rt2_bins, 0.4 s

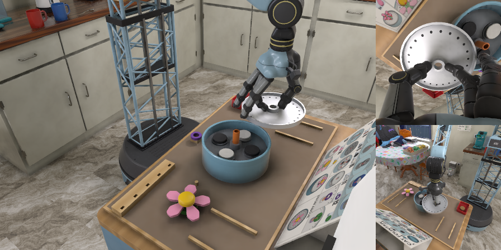R 793 -218 173, 0 0 -100, -58 -81 0, 30, tips 0 -28 176, 30 100 174, 0 25 178, -30 104 173. Camera 1179 -950 666, -59 57 -58, 71 70 -4

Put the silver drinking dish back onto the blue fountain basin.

0 119 98 130 128 128 128 230 128 128 128 128 128 128 128 128 128 128 128 128
